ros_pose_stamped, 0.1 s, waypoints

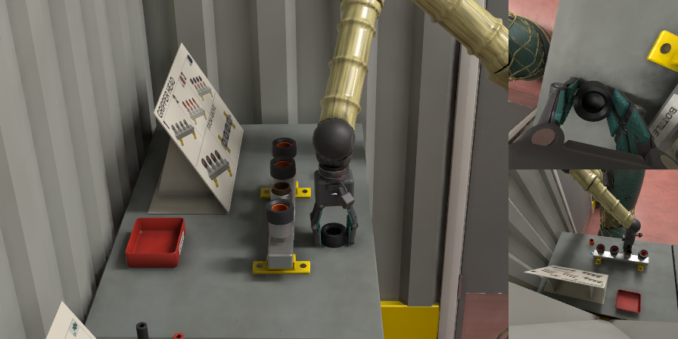R 654 -151 870, 0 0 -100, 95 -32 0, 59. Camera 1277 1266 1918, -26 -83 -50, -94 32 -4
pose: {position: {x: 0.6544, y: -0.1508, z: 0.8704}, orientation: {x: -0.812, y: -0.583, z: -0.001, w: 0.002}}
gripper: {position: 0.0590}

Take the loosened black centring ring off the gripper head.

pose: {position: {x: 0.6545, y: -0.1508, z: 0.8703}, orientation: {x: -0.812, y: -0.584, z: -0.001, w: 0.002}}
gripper: {position: 0.0684}
